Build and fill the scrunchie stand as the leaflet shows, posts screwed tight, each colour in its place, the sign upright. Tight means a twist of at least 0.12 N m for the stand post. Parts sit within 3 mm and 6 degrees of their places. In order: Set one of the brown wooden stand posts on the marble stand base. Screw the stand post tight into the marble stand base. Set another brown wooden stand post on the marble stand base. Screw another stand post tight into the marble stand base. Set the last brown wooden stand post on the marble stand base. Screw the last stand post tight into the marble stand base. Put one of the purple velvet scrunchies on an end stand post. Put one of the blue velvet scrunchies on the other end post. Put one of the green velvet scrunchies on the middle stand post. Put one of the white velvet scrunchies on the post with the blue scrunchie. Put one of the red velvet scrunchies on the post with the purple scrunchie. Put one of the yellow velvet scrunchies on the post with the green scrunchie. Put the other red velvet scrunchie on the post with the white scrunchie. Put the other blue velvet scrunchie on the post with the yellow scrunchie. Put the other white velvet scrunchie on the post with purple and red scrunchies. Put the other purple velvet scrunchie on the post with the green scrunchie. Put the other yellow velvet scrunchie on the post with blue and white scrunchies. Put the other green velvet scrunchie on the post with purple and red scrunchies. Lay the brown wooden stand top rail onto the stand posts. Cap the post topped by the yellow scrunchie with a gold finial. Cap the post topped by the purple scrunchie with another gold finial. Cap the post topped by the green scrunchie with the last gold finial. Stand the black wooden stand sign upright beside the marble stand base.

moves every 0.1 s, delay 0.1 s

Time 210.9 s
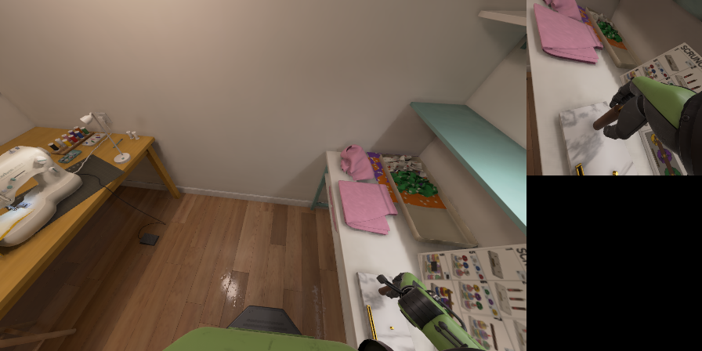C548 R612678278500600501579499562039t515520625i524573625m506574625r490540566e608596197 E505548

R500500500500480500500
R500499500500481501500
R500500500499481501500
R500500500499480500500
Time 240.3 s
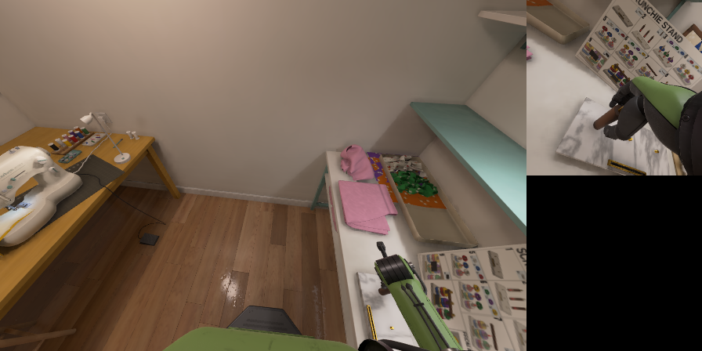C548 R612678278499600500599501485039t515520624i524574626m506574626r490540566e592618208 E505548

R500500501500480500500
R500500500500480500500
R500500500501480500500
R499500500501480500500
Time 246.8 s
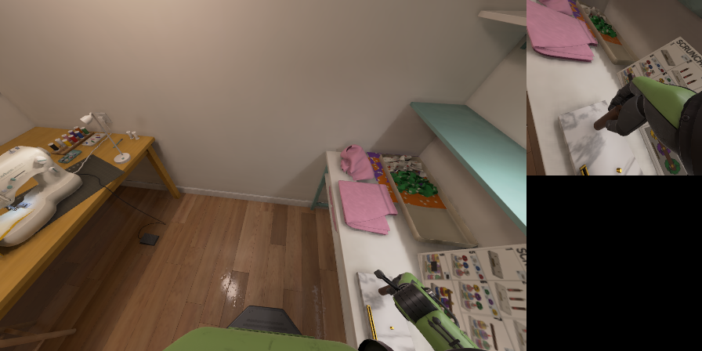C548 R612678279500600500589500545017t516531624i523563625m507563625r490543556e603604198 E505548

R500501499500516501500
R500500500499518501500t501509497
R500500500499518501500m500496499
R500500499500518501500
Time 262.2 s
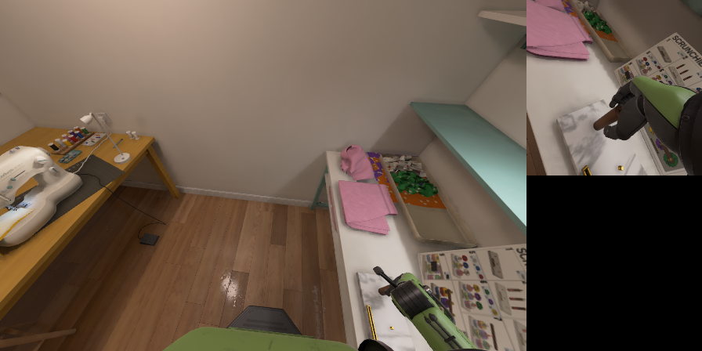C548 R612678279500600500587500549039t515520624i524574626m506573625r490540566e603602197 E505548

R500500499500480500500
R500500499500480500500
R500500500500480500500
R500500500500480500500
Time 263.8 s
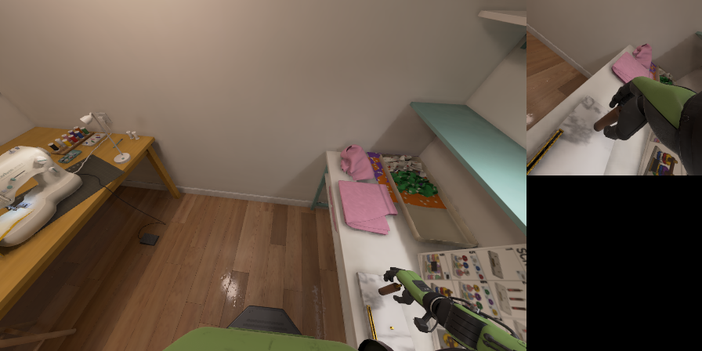C548 R612678278500600502503498600039t515520624i524574626m506573625r490540566e621576205 E505548

Rt500504500i499495500m500497500
Rt500511500i499489500m500489500
Rt501511498i499494499m500496499r500500499
Rt500501500i500497499m500499500r500500501
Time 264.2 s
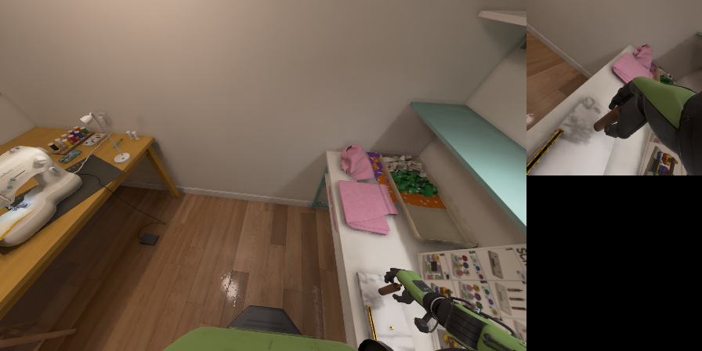C548 R612678278500600502503498600023t515528624i523566626m506566625r490540566e621576205 E505548

Rt500502501i500497500m500497501
Rt501510498i500493499m500494499r500500499
Rt503528490i498485496m499486495r500500497
Rt504534485i498482493m499483492
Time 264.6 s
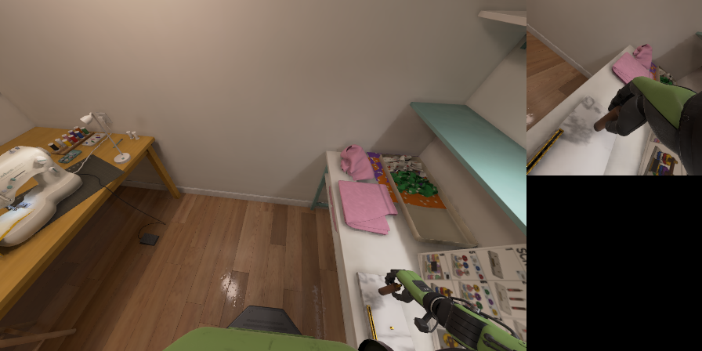C548 R612678278500600502503498600017t516531624i524563625m506563624r490540565e620576205 E505548

Rt502524491i498487496m500489496r500500497
R500499501t501518494i498489497m500491497r500500497
Rt501517494i498490497m500492497
Rt501514496i498492498m500494498r500500497
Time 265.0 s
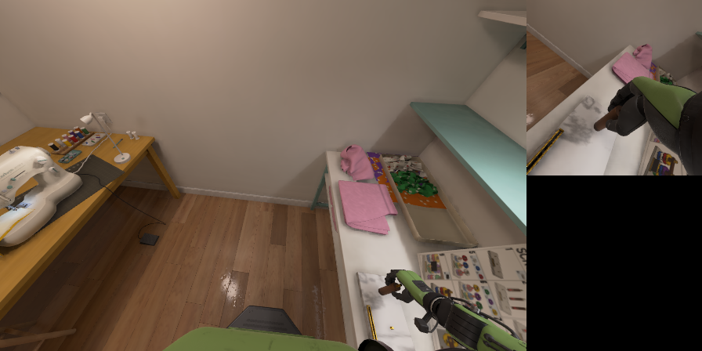C548 R612678278500600502503498600016t516531624i524562625m506563625r490540561e621576205 E505548

Rt500510497i499494498m500496499r500501497
Rt500507498i499496499m500498499
R500500500499504500500t500505499i499497499r500501497
R500500500499508500500t500504499m501499500r500501498
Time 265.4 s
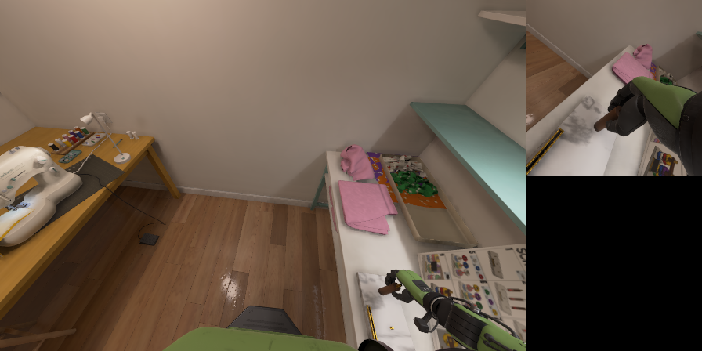C548 R612678278500600501505499600017t515530624i524562625m506563625r490541558e621576205 E505548

R500500501499513500500t500506499r500501499
R500500500499517500500t500507498i499496499m500498499r500501499
R500500500499520500500t501509498i500495499m500496499r500501499
R500500500500520500500
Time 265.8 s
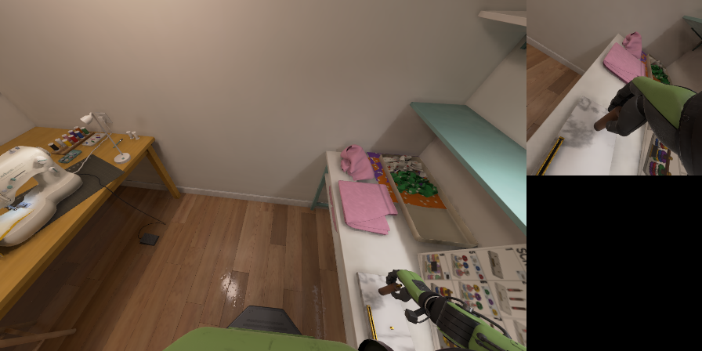C548 R612678278500600500528500596018t514530624i524562625m506564625r490542556e619579203 E505548

R500500500500520500500
R500500499500520499500
R500500499500520499500t502506499i499496499m500497499r500500501
R500500499500519500500t502505499i499497499m500498499
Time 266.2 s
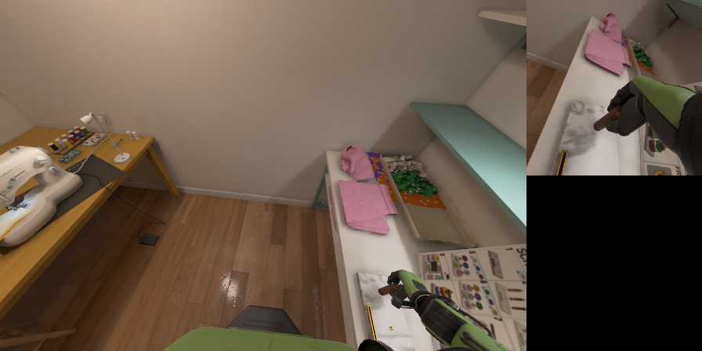C548 R612678278500600500555500583018t515530624i524562626m507563625r490543556e614587199 E505548

R500500500501519500500t502503499r500499503
R500500500500520500500i499497499r500499503
R499500499500520500500t501502500i499498500m499499500r500499504
R499500499500519500500t501505499i499497499m499498500
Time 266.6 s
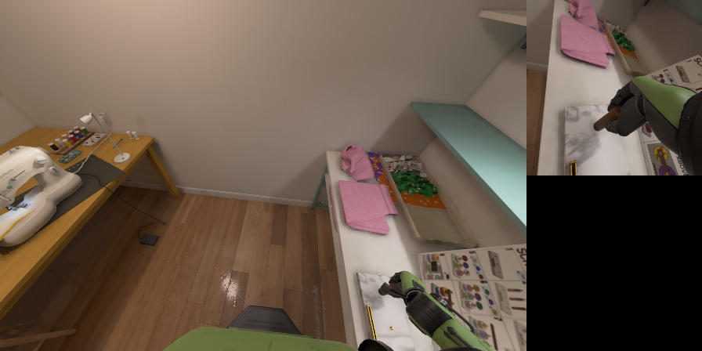C548 R612678278500600501577499564019t515530624i524563626m507564625r490542559e608596197 E505548

R500500500499515500500t501507499i499495499m499496499r500500501
R500500500499511500500t501505498r500500499
Rt501504499i499496499m500497499
Rt502502499m501498499
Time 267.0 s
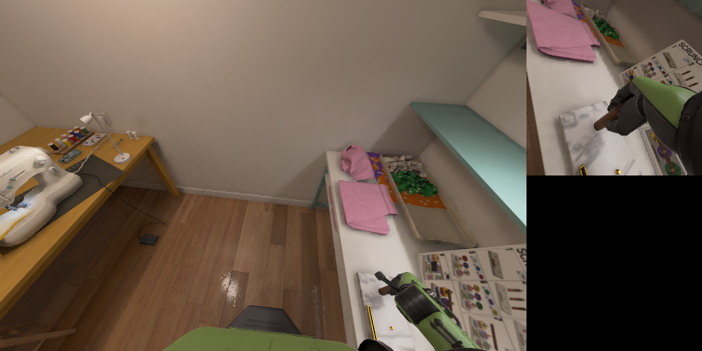C548 R612678278500600500586500550018t515531624i524562626m506564626r490542560e604602197 E505548

R500500499500500500500i499497499r500500501
Rm500498499
R500500499500501500500t501504499i499496498
R500500499500503500500t501506499i498494498m500496499r500500499
R500500500500507500500t501508498r500500498
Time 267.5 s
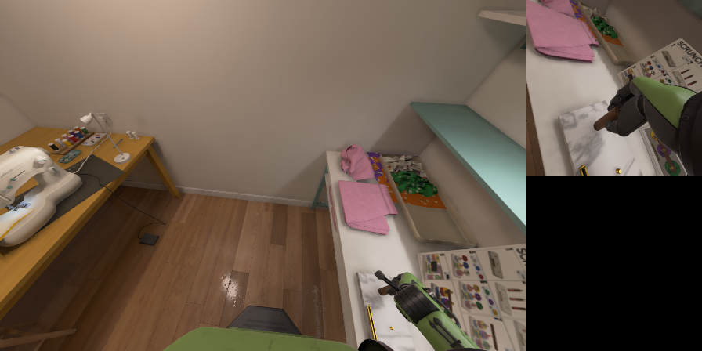C548 R612678278500600500588500548018t516530624i524563625m506564625r490542561e603602197 E505548

R500499500500512500500t502510498i498492498m500495498r500501497
R500499499500515501500i499493498
R499500500500517501500t502509498r500501498
R500500500499518501500t502508498i499494498r500501498
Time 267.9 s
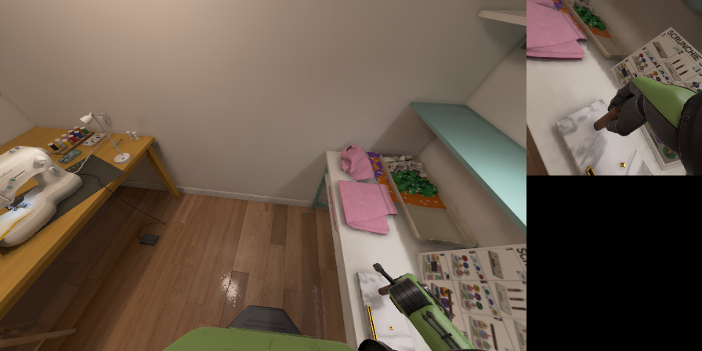C548 R612678279499600500596501529017t515531624i524562625m507563625r490543558e599608199 E505548

R500500499499518500500t503506499m500497499
R500499499500518500500t503505499i499495499r499500500
R499499499500518500500t503504499r500499501
R499500498500518500500i498496499m500497499r500499502
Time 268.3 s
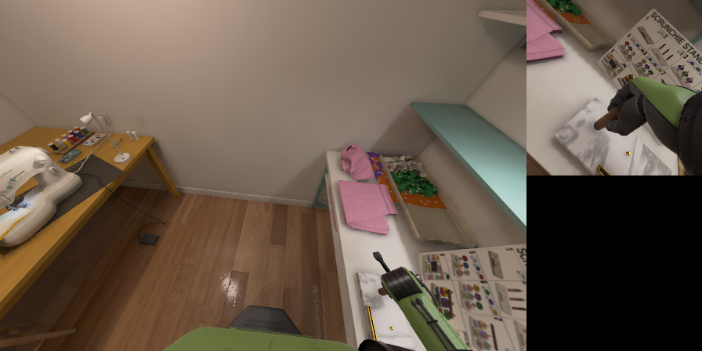C548 R612678279499600500600501503018t516530624i525562626m507564625r489543557e595615204 E505548

R499500498500518500500t501503499i498496499m500498499r500499502
R499500499499519500500t500502499i499497499r500499503
R500500499499519500500i499496499
R499499499500518499500t500505499i499494498m499497499
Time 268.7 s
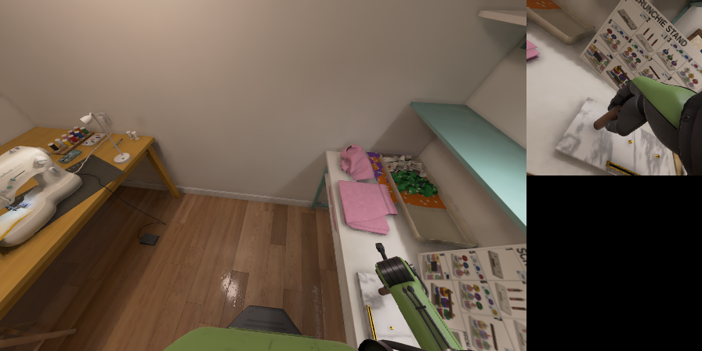C548 R612678278499600500597501476019t516530624i524564626m507564625r490541560e591620210 E505548

R499499499500517499500t501508499i498492498m499496499r500500499
R499500500499517499500t502510498i498491498m500495499r500501498
R499500500499514499500m500496499r500501497
R499499500500510499500t503507498i499493498m500498499
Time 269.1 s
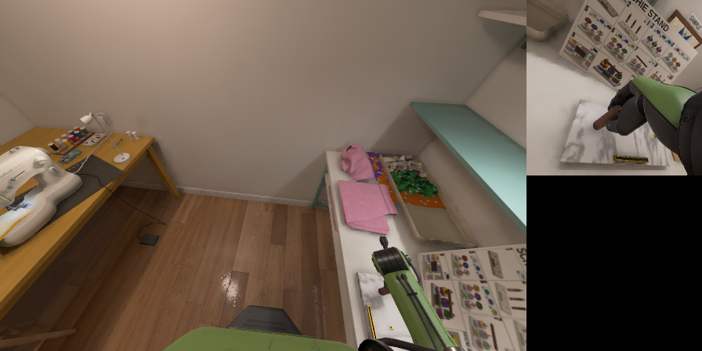C548 R612678278500600500589500454017t514531624i524564626m506562625r490542558e588623216 E505548

Rt503504499m500499499
Rt503503499i499494498
Rt502502499i499495498m501500500r500499502
Rt502502500i499496499m500500501r500499503
Rt501501500i499497499
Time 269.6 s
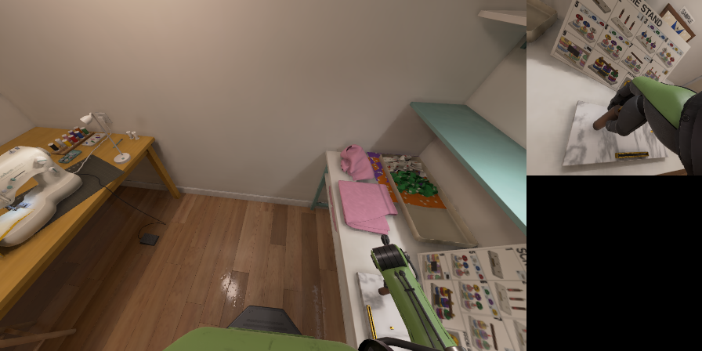C548 R612678278501600500587499450018t515530624i525564626m507563625r490542558e588623217 E505548

Rt500501500i500499500m499500500r500501499
Rt500499500i500501500m500500499
Rt500498500i500502500m500502499
Rt500497500i500503500m500503500r500500499
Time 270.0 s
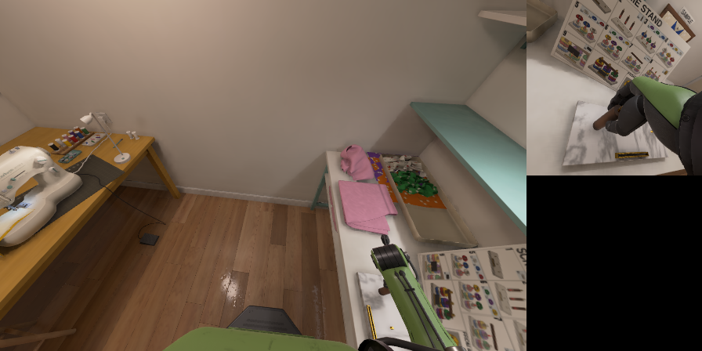C548 R612678278501600500587499451021t515529624i525565626m506564625r490542558e588623217 E505548

Rt500496500i500504500m500505500
Rt500492500i499509499m500509500r500499503
Ri499507499r500499505
Rr500499506
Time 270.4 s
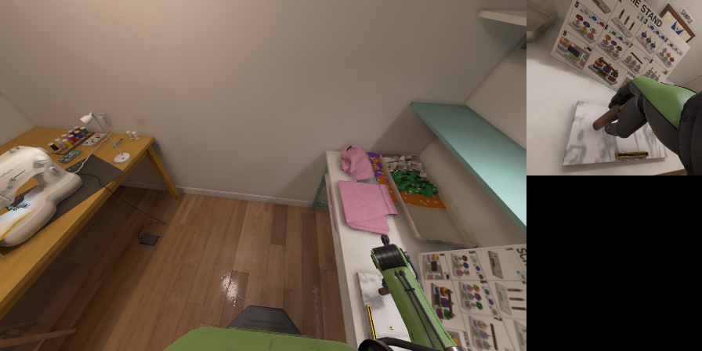C548 R612678278501600500587499451036t515522624i524573625m506572625r490541560e588623216 E505548

Ri500501500r500499505
Rt500499500
Rr500499502
hold
R500500500500497500500
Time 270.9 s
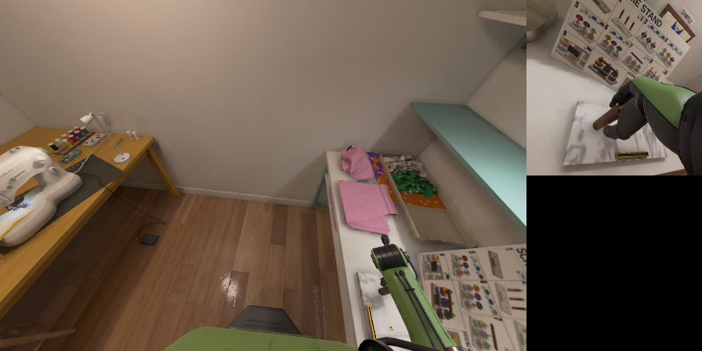C548 R612678278501600500587499451039t515520624i524574625m506574625r490540565e588623217 E505548

R500500499500493501500
R500500499500487501500
R500501500501482501500
R500500500501480501500
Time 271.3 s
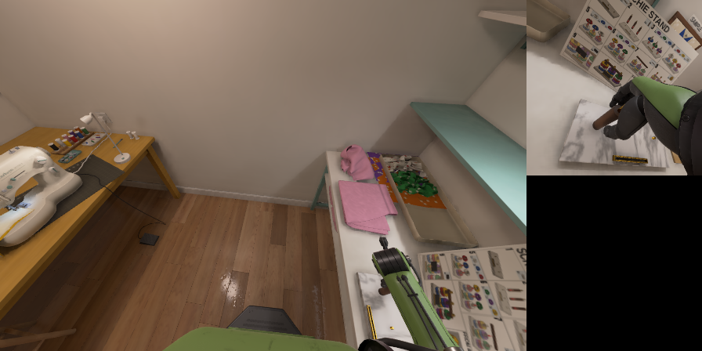C548 R612678278499600500594501466039t515520624i524574625m506574625r490540566e590621212 E505548

R500500500500480501500
R500500500500480500500
R500500500500480500500
R499500501501480500500
